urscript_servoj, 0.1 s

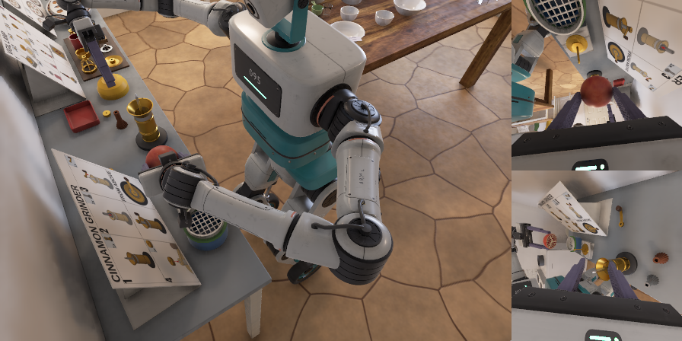R joints 59 75 -42 76 127 -103 10, 428 -383 248, 0 74 -67, 0 -67 -74, 56. L joints 104 49 -100 109 -45 47 -54, 420 10 256, -5 -78 -62, 99 -11 5, 76. Torso joints 355. Base. Camera 501 545 896, -32 -50 -81, -84 54 0
servoj([1.0338, 1.3016, -0.7257, 1.3256, 2.2195, -1.8004, 0.1668]) # right
rq_move(144) # right
servoj([1.8144, 0.8483, -1.7516, 1.9087, -0.7780, 0.8210, -0.9345]) # left
rq_move(103) # left
set_torso([0.355])
set_base([0.000, 0.000, 0.0000])

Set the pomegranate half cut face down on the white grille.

servoj([1.0831, 1.3122, -0.7488, 1.2529, 2.0540, -1.8790, 0.0764]) # right
servoj([1.9104, 0.8118, -1.8324, 1.9223, -0.8606, 0.8902, -0.8580]) # left
rq_move(139) # left
set_base([0.000, 0.000, -0.0001])
